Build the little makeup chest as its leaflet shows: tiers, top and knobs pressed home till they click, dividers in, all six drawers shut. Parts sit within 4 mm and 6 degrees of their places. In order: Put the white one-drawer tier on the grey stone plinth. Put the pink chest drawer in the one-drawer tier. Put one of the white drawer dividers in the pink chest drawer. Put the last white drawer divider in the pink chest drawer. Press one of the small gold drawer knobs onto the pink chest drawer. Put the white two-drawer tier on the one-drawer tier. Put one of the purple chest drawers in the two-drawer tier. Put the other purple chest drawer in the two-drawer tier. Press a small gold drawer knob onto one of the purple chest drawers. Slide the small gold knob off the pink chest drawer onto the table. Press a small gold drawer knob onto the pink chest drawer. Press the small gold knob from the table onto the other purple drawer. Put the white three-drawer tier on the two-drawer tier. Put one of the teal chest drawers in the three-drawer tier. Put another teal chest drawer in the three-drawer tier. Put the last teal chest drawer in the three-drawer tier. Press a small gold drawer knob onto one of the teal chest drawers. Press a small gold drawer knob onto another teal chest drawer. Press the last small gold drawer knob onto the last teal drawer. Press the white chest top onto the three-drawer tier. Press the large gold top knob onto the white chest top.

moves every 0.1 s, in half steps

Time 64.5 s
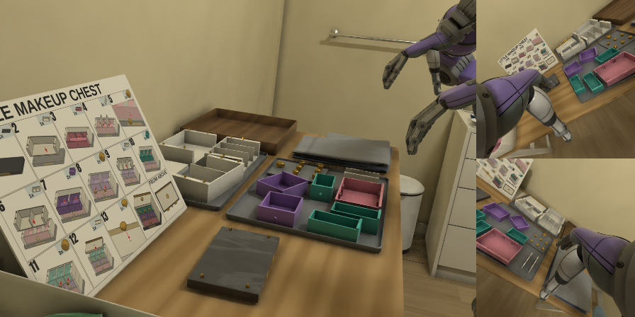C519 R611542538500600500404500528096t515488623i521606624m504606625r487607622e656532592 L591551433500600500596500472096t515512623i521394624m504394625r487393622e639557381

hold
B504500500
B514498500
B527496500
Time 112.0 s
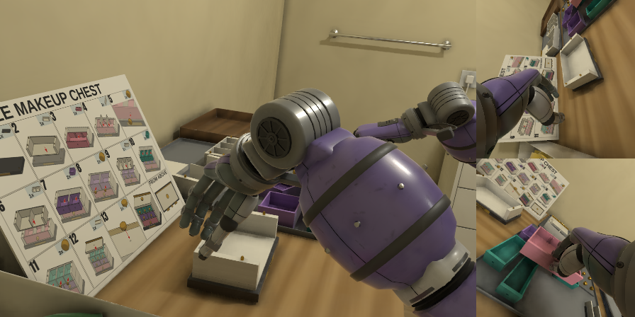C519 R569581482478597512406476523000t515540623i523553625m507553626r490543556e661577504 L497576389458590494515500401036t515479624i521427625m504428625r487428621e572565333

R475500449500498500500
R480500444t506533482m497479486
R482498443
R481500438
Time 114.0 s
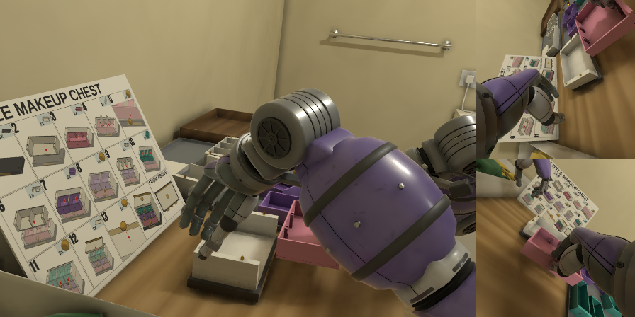C519 R551586423479597512406476523000t516540623i523553625m507553625r490543556e619587464 L497576389458590494515500401036t515479624i521427625m504428625r487428621e572565333

R487514460e489498477
R490514471
R494516482 L500500500
R496518493
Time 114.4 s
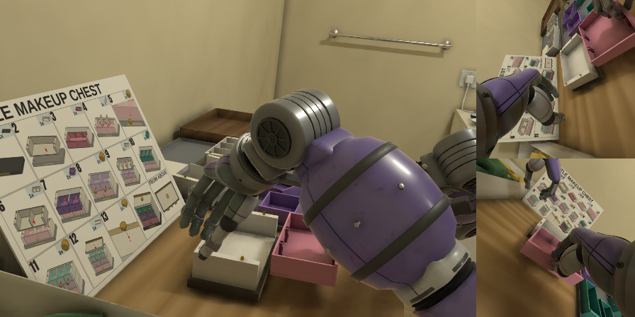C519 R549589417479597512406476523000t516540623i523553625m507553625r490543556e618587460 L497576389458590494515500401036t515479624i521427625m504428625r487428621e572565333

R496518499
R497514503
R498510501
hold
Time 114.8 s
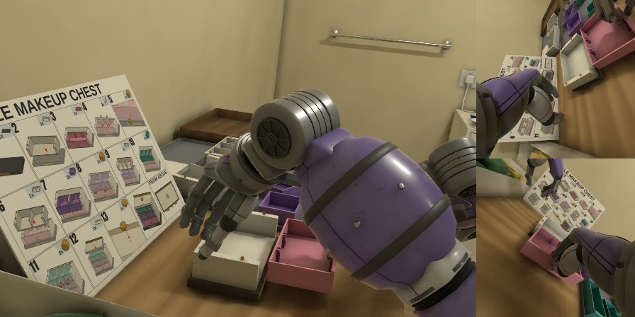C519 R548592417479597512406476523000t516540623i523553625m507553625r490543556e619588460 L497576389458590494515500401036t515479624i521427625m504428625r487428621e572565333

hold
hold
R498500501
R495502503500498502500
R493504504
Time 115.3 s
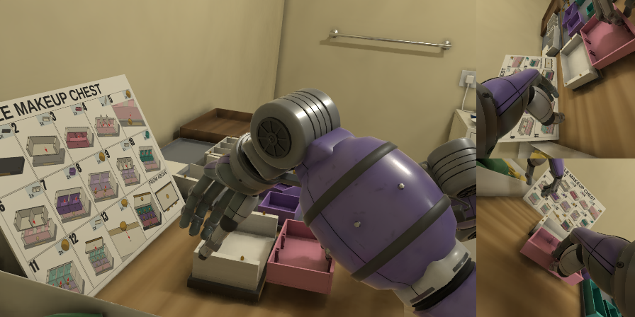C519 R548592418478597512406476522000t516540623i523553625m507553625r490543556e620588460 L497576389458590494515500401036t515479624i521427625m504428625r487428621e572565333

R493504504500498500500
R491504504500498500500t504532483i496481490m497479485
R491504504498496501500
R493504504
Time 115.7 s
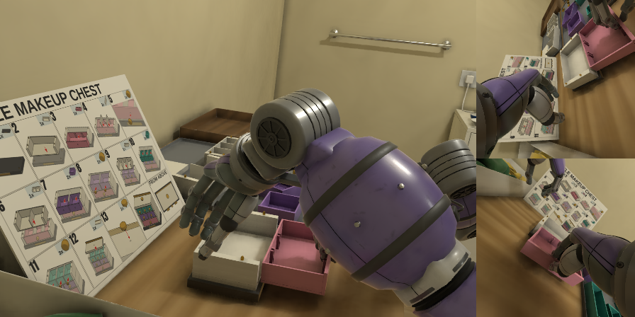C519 R546593418478597511405476521000t516540623i523554625m507553625r490543556e620588462 L497576389458590494515500401036t515479624i521427625m504428625r487428621e572565333

hold
R498500501
hold
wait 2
R498498500
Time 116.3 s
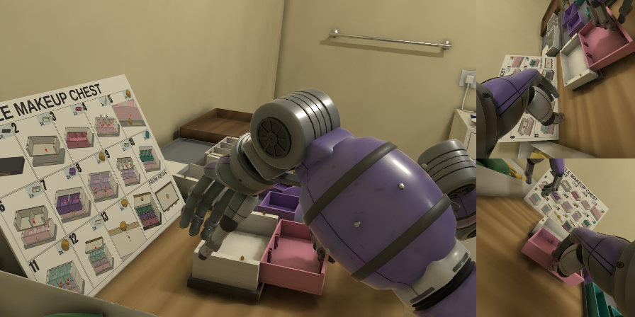C519 R545594419477597510405476520000t516540623i523554625m506553625r490543556e620588462 L497576389458590494515500401036t515479624i521427625m504428625r487428621e572565333

R495498497
R496498493
R496498491
R496498493
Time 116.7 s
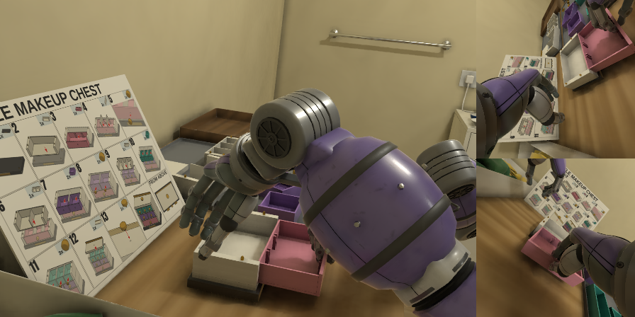C519 R544594418477597510405476520000t516540623i523554625m506553625r490543556e619588461 L497576389458590494515500401036t515479624i521427625m504428625r487428621e572565333

R495500497
R494500501
R494500501
R491498502
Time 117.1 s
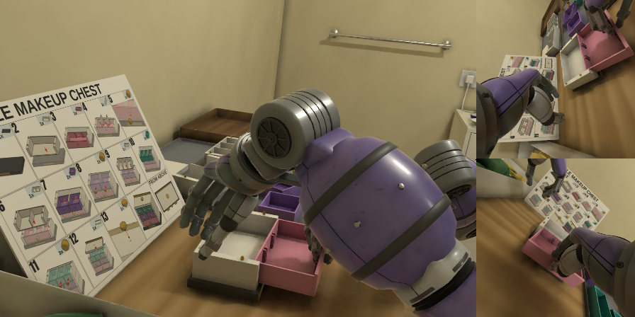C519 R543594417478597510405476521000t516540623i523554625m506552625r490543556e619588460 L497576389458590494515500401036t515479624i521427625m504428625r487428621e572565333

R491498502
R491498502
R491500502
hold
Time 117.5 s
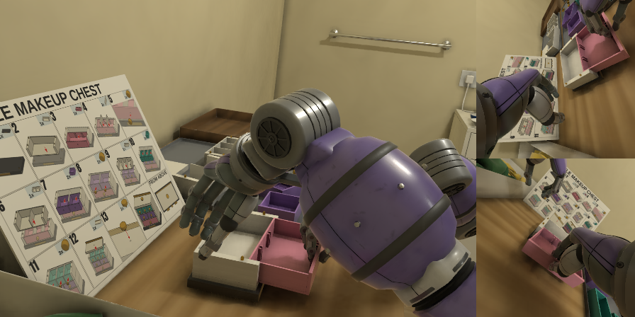C519 R541594418477597510405476521000t516540623i523554625m506552625r490543556e618587460 L497576389458590494515500401036t515479624i521427625m504428625r487428621e572565333

Rt503532483m498480487
hold
hold
R500500502500498500500
R499500504500496500500
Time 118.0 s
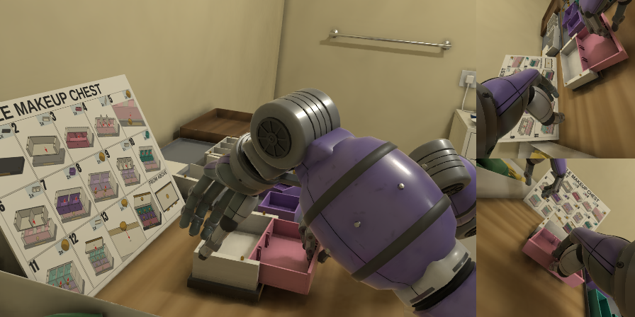C519 R541594418477597510405476520000t516540623i523554625m506552625r490543556e618587461 L497576389458590494515500401036t515479624i521427625m504428625r487428621e572565333

R499500506500494500500
R499500506498494501500
R496500507498494501500
R492502508498494500500
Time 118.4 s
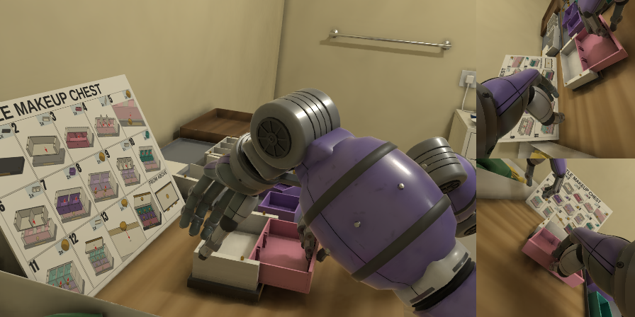C519 R540594419477597508404476516000t516540623i523554625m506552625r490543556e619587463 L497576389458590494515500401036t515479624i521427625m504428625r487428621e572565333

R484502509
R478500507
R474500506500498502500
R472500508t502532483e487488505
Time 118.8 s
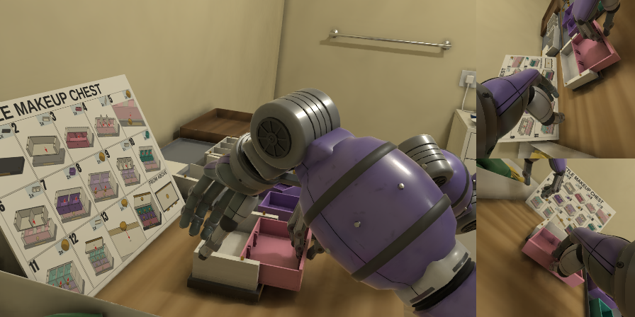C519 R536594421477597507404476514000t516540623i523554625m506552625r490543556e618586463 L497576389458590494515500401036t515479624i521427625m504428625r487428621e572565333

R470500507
R470500507
R470500505
R472500506
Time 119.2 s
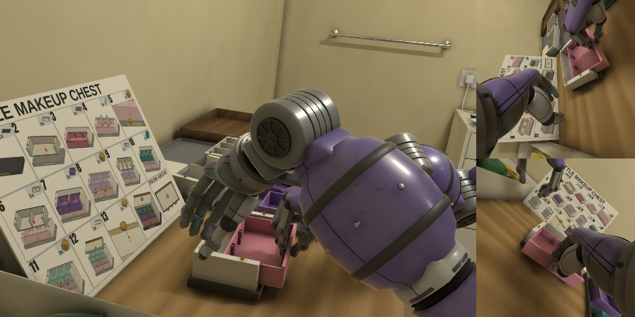C519 R530595423477597507404476514000t515540623i523554625m506553625r490543556e615584463 L497576389458590494515500401036t515479624i521427625m504428625r487428621e572565333

R476498505
R480498506
R481498504
R483500502
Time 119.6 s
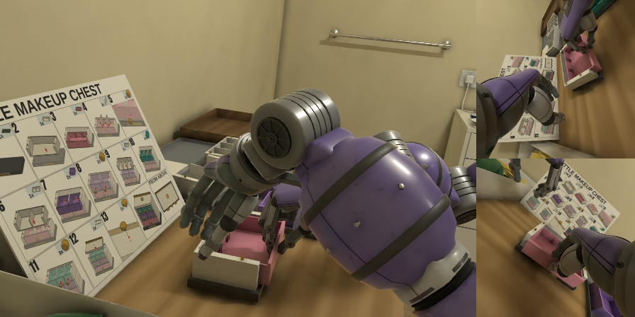C519 R525595424477597507404476514000t515540623i523554625m506553625r490543556e613582463 L497576389458590494515500401036t515479624i521427625m504428625r487428621e572565333

R485500503
R487500503
R489498504
R493500503
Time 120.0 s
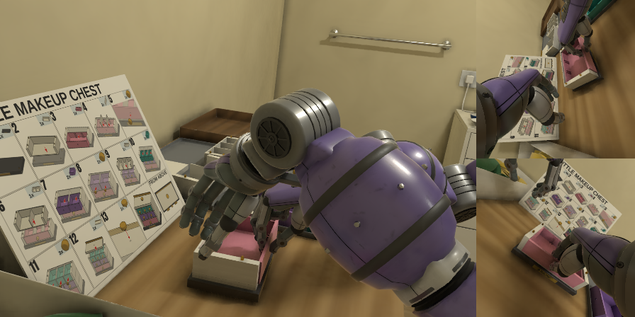C519 R522595424477597507404476514000t515540623i523554625m506552625r490543556e612581462 L497576389458590494515500401036t515479624i521427625m504428625r487428621e572565333

R496500501
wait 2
Rt502531484m499481488
Rt501524489i497485493m499485491
Rt500509497i499495498m500495497
Rt500499500i500501500m500501500
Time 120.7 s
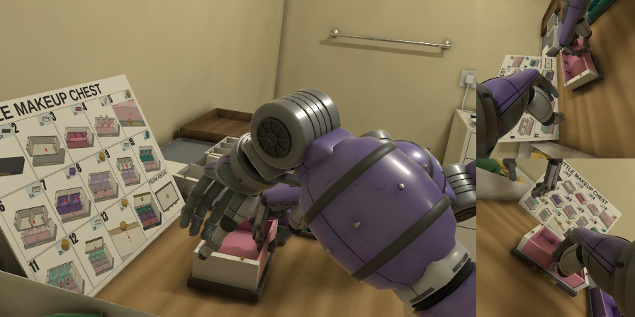C519 R521595424476597507404476514000t515539623i522554625m506553625r490543556e612581462 L497576389458590494515500401036t515479624i521427625m504428625r487428621e572565333

Rt500499500i501501500m500501500
Rt500499500i500502500m500501500
Rt500499500i500502500m500502500
Rt500495500i500505500m500507500r500499501
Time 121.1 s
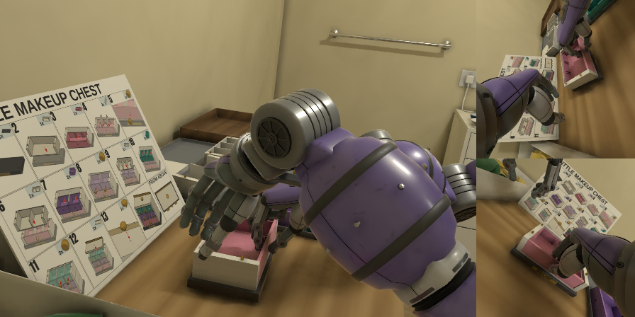C519 R521595424476597507404475514005t515536624i523557626m506556625r490543556e612581462 L497576389458590494515500401036t515479624i521427625m504428625r487428621e572565333

Rt500489500i501509500m500511500r500499505
Rt500491500r500499505
Rt500496500r500499505
Rr500499505
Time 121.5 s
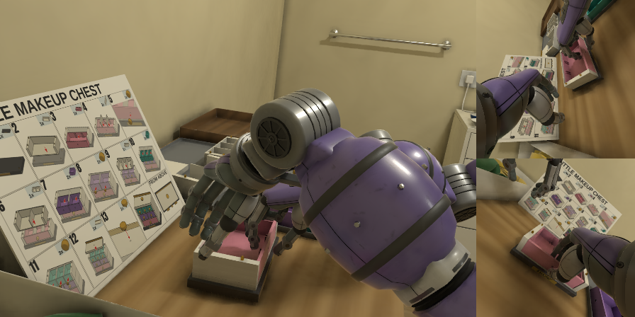C519 R521595424476597507404475514023t515527624i523566626m506566625r490541562e612581462 L497576389458590494515500401036t515479624i521427625m504428625r487428621e572565333

Rr500499504
Rr500499503
hold
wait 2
R502492500
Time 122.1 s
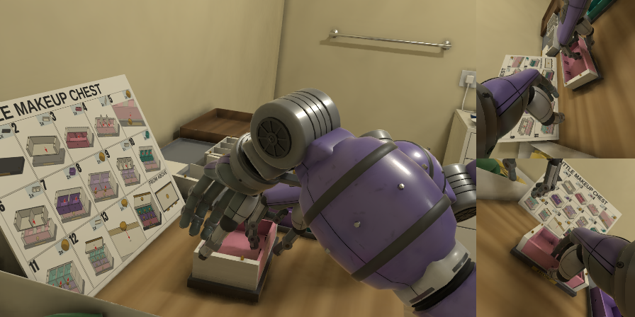C519 R521595424476597507404476514023t515528624i524566626m506566625r490540566e612581462 L497576389458590494515500401036t515479624i521427625m504428625r487428621e572565333

R502482499
R502472499
R502468499
R502466499
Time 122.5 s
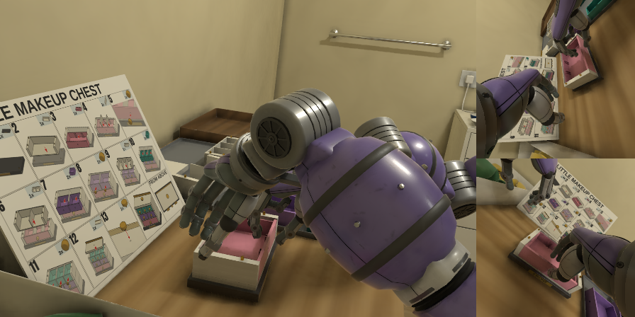C519 R522589424476597507404475514023t515528624i524566626m506566625r490540566e610579462 L497576389458590494515500401036t515479624i521427625m504428625r487428621e572565333

R504466501e488484506
R508468508500496498500
R516472520503494497500
R525478533503490497500 L500500500
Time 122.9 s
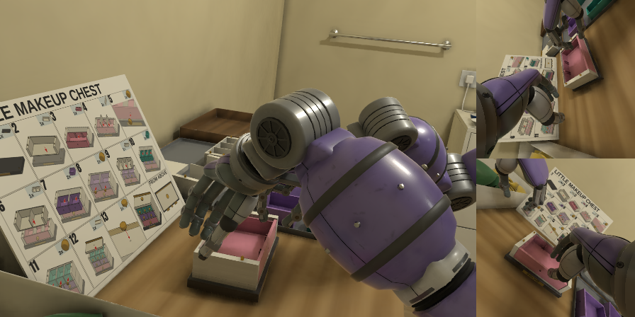C519 R525582427477597508403477511023t515528624i524566626m506566625r490540566e609576464 L497576389458590494515500401036t515479624i521427625m504428625r487428621e572565333

R531482544503484495500
R537488560506480493500
R540492567508478492500
R542494569506478491500
